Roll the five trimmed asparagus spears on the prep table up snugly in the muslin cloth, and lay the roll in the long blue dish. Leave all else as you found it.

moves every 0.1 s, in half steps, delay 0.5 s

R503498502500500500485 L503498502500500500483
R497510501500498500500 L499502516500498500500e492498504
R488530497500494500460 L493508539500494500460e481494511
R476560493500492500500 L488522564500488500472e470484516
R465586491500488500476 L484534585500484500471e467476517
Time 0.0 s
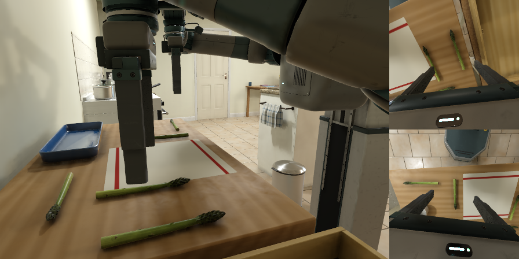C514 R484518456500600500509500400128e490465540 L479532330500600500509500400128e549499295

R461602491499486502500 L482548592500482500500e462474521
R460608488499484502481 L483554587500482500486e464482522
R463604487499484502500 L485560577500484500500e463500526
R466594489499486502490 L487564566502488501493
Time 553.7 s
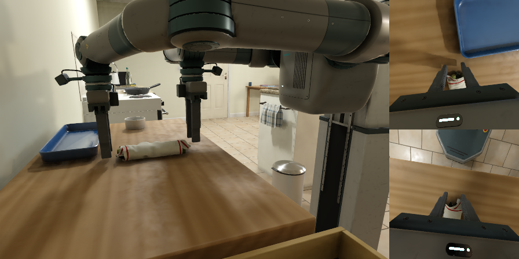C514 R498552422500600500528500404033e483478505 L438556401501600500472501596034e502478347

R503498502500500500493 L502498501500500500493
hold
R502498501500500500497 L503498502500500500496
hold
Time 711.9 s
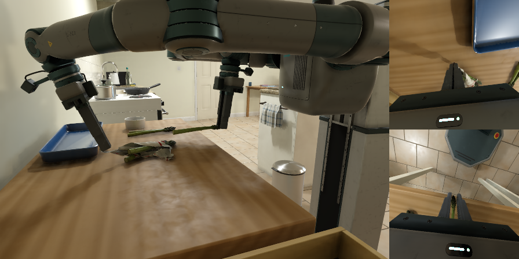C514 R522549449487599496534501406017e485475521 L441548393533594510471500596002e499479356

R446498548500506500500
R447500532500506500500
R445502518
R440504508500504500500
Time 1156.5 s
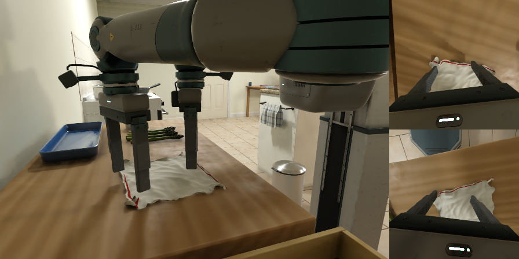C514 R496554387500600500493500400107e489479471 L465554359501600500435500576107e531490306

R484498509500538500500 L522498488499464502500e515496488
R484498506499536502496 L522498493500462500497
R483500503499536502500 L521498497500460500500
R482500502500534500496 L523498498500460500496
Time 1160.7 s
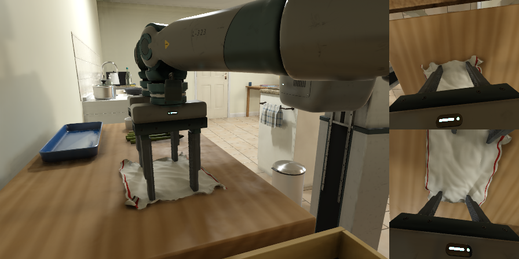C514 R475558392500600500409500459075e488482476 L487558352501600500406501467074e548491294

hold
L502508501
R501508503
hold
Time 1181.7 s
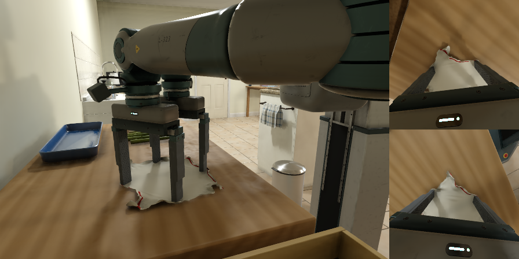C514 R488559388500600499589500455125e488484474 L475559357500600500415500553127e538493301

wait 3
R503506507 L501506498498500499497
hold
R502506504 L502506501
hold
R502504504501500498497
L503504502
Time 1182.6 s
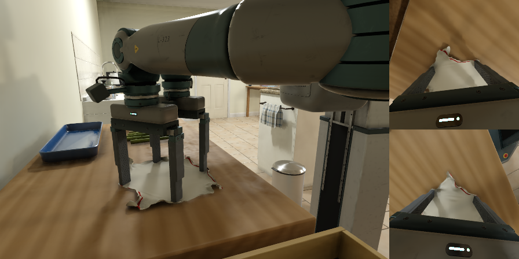C514 R488559389500600499589500455125e488484474 L475559357500600501415500553127e538493301

R501506503
hold
L503506502
R502504501
hold
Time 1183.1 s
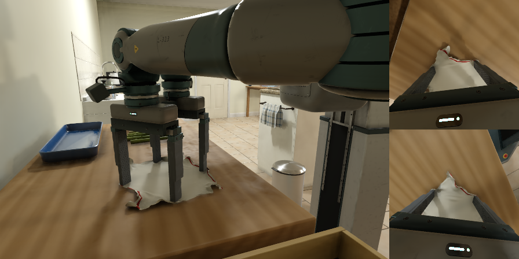C514 R488559389500600500589500455122e488484474 L474559357500600501415500553124e538493301

R502504501500500500504
hold
R501506503500500500497 L503504502
hold
R501504503
L503506502
hold
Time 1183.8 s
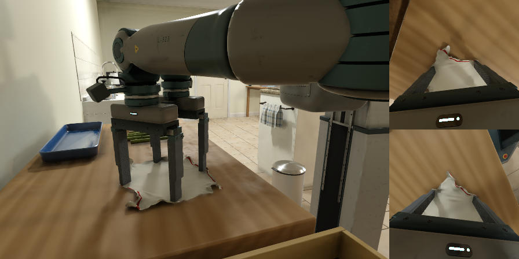C514 R488559388500600500589500455126e488484473 L474559357500600500415500553123e538493301

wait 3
L503504502
R502506504
L503506502
R502504504
hold
L503504502
hold
L503506502
hold
L503504502
hold
hold
R501506503 L503506502
hold
R502504504
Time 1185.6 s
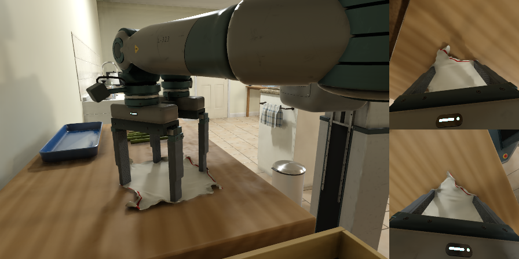C514 R488559388500600500589500455123e488484473 L474559357500600500415500553124e538493301

hold
hold
L503504502
hold
hold
L503506502
hold
hold
L503504502
R501506503
hold
R502504504 L503506502
hold
hold
hold
hold
L503504502
hold
R501506503
L503506502
R502504504
hold
hold
L503504502
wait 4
R501502503 L503502502
R501500503 L503500502
R502496501 L503494502
R502488501 L502488501498500499497
R503478502 L502476501
R503468502500502500497 L502468501500502500494
R502466508500508500500 L503468502500508500500
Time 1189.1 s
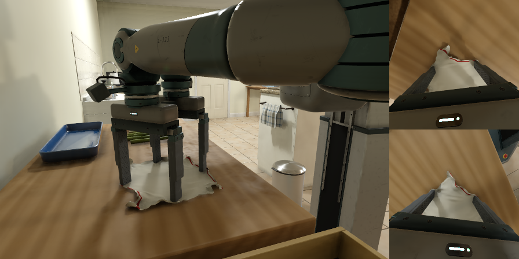C514 R488559388500600500589500455123e488484473 L474559357500600500415500553124e538493301

R498470513500516500500 L501472503500514500491
R494472527500522500497 L501478503500518500500
R489474538500526500500 L498480503500518500492
R487474552500526500500 L499480502500520500500
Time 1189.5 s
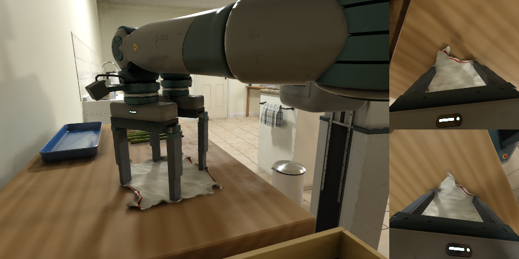C514 R488558388500600500589500455123e488483473 L474558357501600500415501553121e538492301

R485476562500526500500 L501480503500520500491
R484478571500526500500 L498480503500520500500
R481480576501526498496 L496482502500520500492
R478484579501526498500 L493482503500520500500
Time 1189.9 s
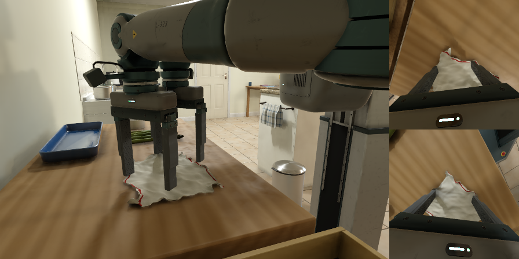C514 R487553390500600500586500449117e488480475 L474553357501600500419500558106e538490301

R476486580501526498500 L494484501500520500491
R478488577500526500500 L494484501500520500500
R478490572502526501495 L494486501499520502492
R479492570502524501500 L493486503499520502500
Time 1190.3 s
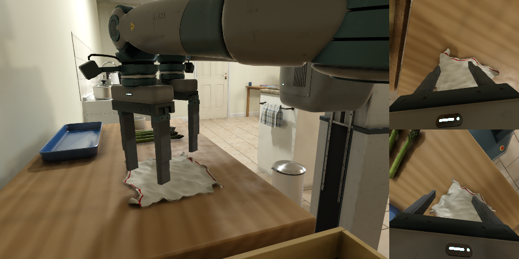C514 R484549399500600500577500436117e486477485 L474550357501600500426500567089e537489301

R479496568500522500500 L492486502500520500491
R482498567500520500500 L489488502500520500500
R483500568500520500496 L489488502500520500492
R482500570501520498500 L489490502500520500500
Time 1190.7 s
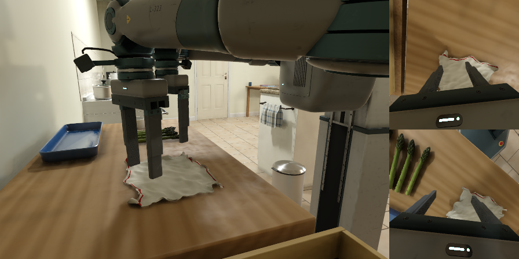C514 R480546412501600500566500425113e484476497 L473547357501600500434500575072e536488302

R479500570501520498497 L489490502500520500491
R479502570500518500500 L489490502499520502500
R479504570500518500500 L486492503499520502492
R479504570500520500500 L486492503500520500500
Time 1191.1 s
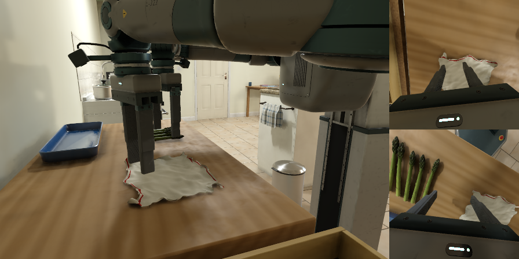C514 R476546423500600500555500417108e484475508 L471546357501600500444500583055e535487302

R478504572502520501496 L486494503500520500491
R477506574502520501500 L484496502500522500500
R479508570500518500500 L486496500500520500500
R486506550500514500500 L490496501500514500500
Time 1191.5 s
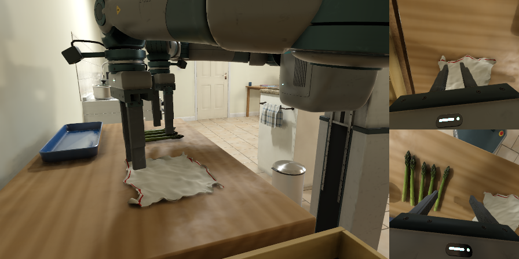C514 R472546435501600500545500411101e484476519 L469544357501600500454500589038e534487304

R494502527
L501498503499502502500
L502498501
hold
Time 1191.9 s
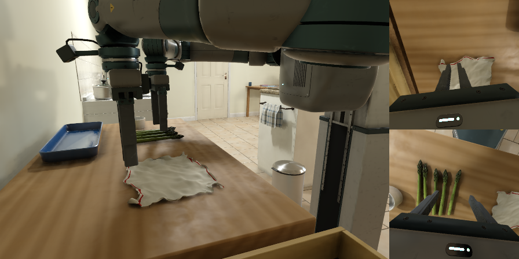C514 R468547447500600500535500406097e486476530 L466543357501600500465500594021e532486305

hold
R495508504e499500497
R488518504 Le495492504
R486524503
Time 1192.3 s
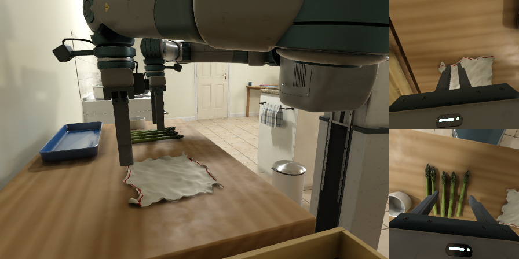C514 R466548453500600500529500404097e488477535 L464543357501600500471500596021e531486306

R487526501
R493526503
R498522503
R501520503
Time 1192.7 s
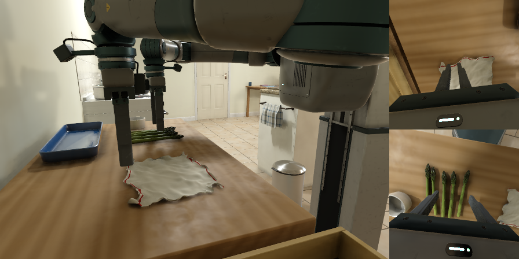C514 R466549453500600501529500404097e488477535 L464543357500600500471500596021e531486306

R501518503
R501516503
R501514503
R502512501
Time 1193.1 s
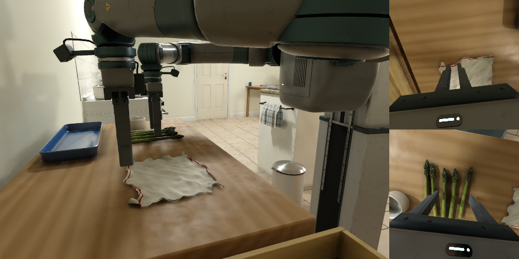C514 R463553453501600501529500404097e487479534 L464543357500600500471500596021e531485306

R502512501
hold
hold
hold
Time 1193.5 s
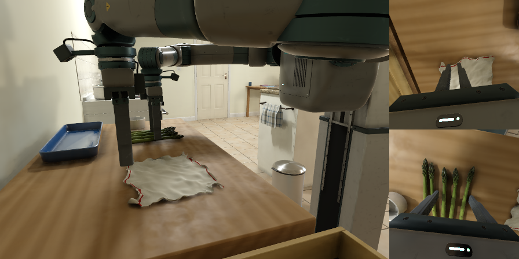C514 R463557453500600501529500404097e487481534 L464543357500600500471500596021e532485306

hold
R503498502500500500497
R503498502500500500509
R502498501500500500497
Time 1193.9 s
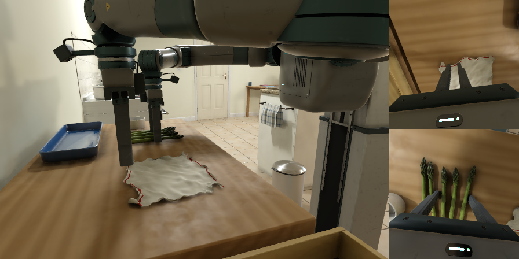C514 R463559453500600500529500404097e487482534 L464543357500600500471500596021e532485306

R502498501
hold
hold
R502498501500500500497
R502498501500500500496
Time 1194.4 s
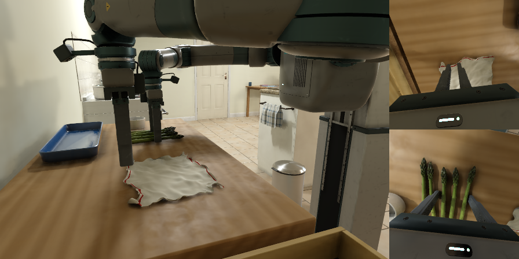C514 R463559453500600501529500404096e487482534 L464543357500600500471500596021e532485306

hold
R503498502500500500497
hold
R503498502500500500497
R501498503
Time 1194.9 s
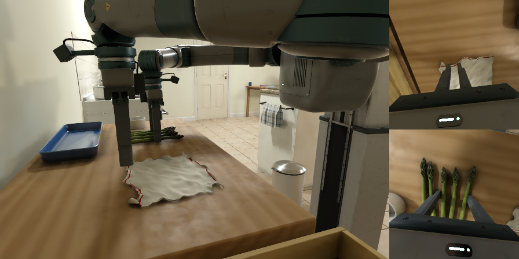C514 R463559453500600501529500404088e487482534 L464543357500600500471500596021e532485306

R501498503500500500497
hold
R502498501499500502497
hold
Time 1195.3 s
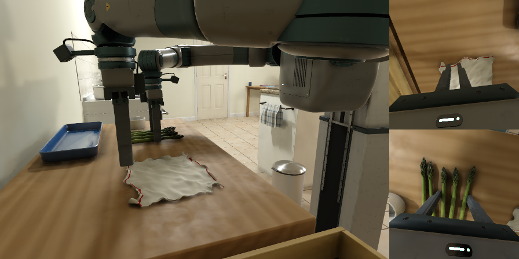C514 R463559453501600501529501404084e487482534 L464543357500600500471500596021e532485306

R502500501500500500497
hold
R502500501500500500497
hold
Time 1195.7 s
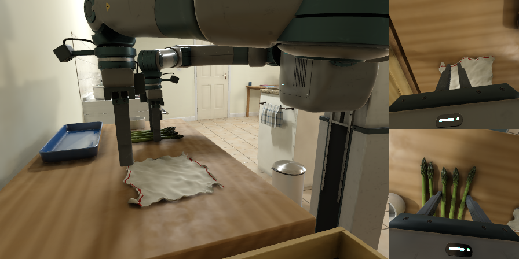C514 R463558453501600501529501404078e487482534 L464543357500600500471500596021e532485306

R503498502500500500497
hold
R503498502500500500497
R502498501
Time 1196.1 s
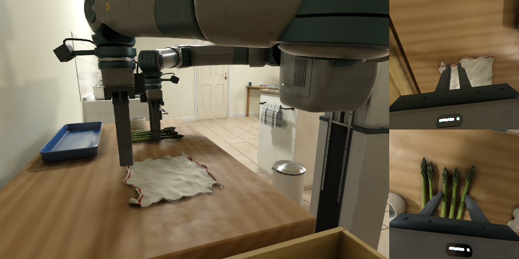C514 R463559453501600501529500404072e487482534 L464543357500600500471500596021e532485306

R502498501500500500497
hold
R502498501500500500497
hold
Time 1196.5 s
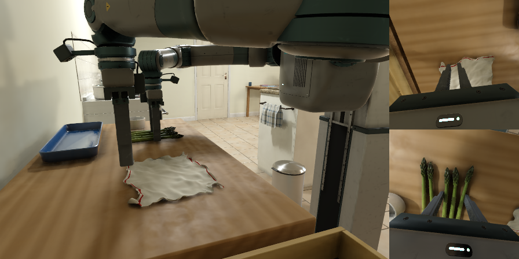C514 R463559453501600501529501404066e487482534 L464543357500600500471500596021e532485306

R502498501499500502497
hold
R502498501500500500497
hold
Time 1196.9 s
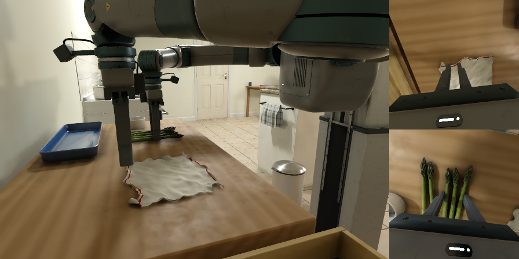C514 R463559453501600501529501404060e487482534 L464543357500600500471500596021e532485306

R502498501500500500497
hold
R503498502500500500497
hold
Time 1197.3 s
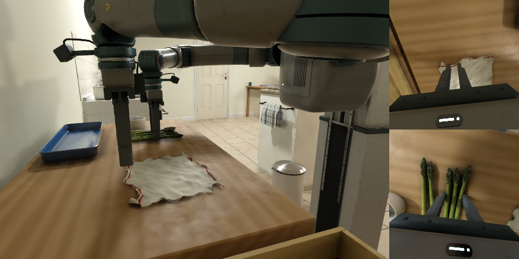C514 R463559453500600501529501404054e487482534 L464543357500600500471500596021e532485306

hold
hold
hold
hold
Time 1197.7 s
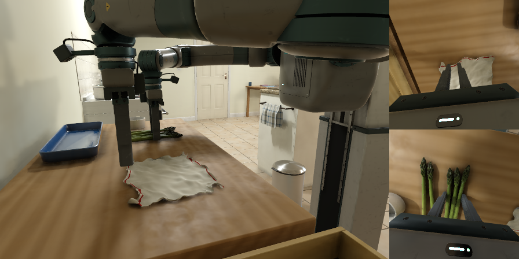C514 R463559453500600501529501404048e487482534 L464543357500600500471500596021e532485306

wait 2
R502498501499500502503
hold
R501498503500500500507
hold
R502496501
R502490501
R500480500
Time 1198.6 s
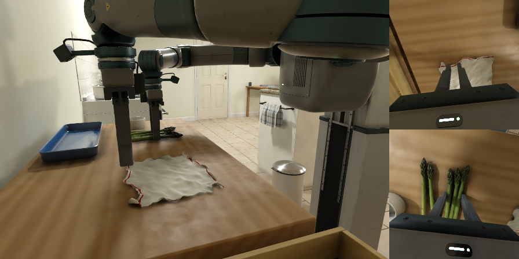C514 R463559453500600501529501404048e487482534 L464543357500600500471500596021e532485306

R497472501
R496470499
R494474498
R491480499500500500492
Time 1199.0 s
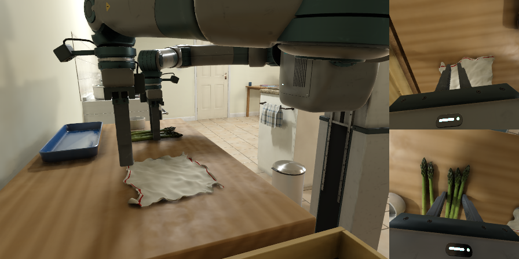C514 R463558453501600501529501404052e487482534 L464543357500600500471500596021e532485306

R484488499
R475496498500500500484
R463498494
R452500492499500502491
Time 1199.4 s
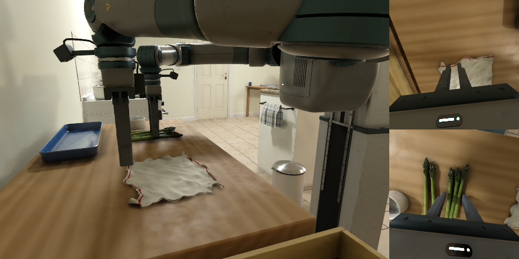C514 R462554453501600501529501404052e487480534 L464543357500600500471500596021e532485306

R443498491
R439500491499500502491
R436498488
R437498487500500500493
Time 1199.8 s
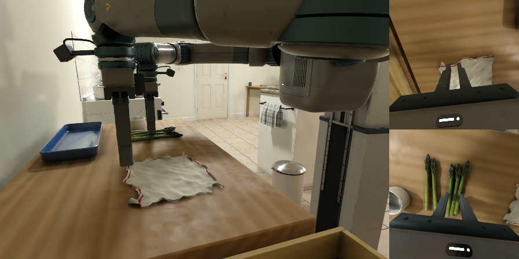C514 R459553452501600501529501404035e487479532 L464543357500600500471500596021e532485306

R441498487
R447498489
R452500489
R456504490
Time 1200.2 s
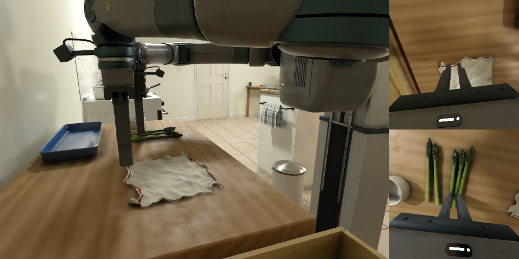C514 R449553451501600501529500404017e486480528 L464543357500600500471500596021e531485306

R462508492
R474510492499500502503
R485512497499500502503
R496512499499500502497
